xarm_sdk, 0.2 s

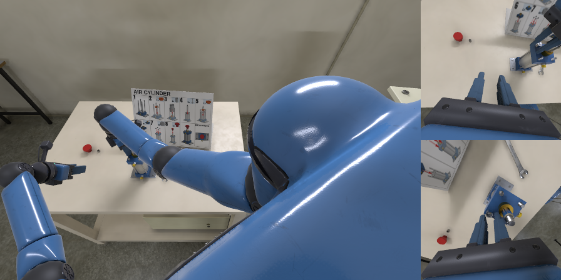R 683 -176 169, 0 0 -100, -99 15 0, 18. L 722 10 207, 31 -48 -82, -84 -54 0, 30. Base. Head -48 52. Camera 80 -55 877, 41 -46 -79, -74 -67 0
right.set_servo_cartesian([683.1, -176.4, 169.3, -180.0, 0.0, -98.5])
right.set_gripper_position(165)
left.set_servo_cartesian([722.3, 9.7, 207.4, 179.8, -34.9, -57.0])
left.set_gripper_position(275)
base.move(0.0, 0.0, 0.0)
head.move(-48.1, 52.0)

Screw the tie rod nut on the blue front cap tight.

right.set_servo_cartesian([681.1, -181.2, 168.9, -180.0, 0.0, -93.5])
left.set_servo_cartesian([722.5, 9.2, 207.2, 179.8, -34.9, -57.0])
base.move(0.0, 0.1, 0.1)
head.move(-48.0, 52.0)
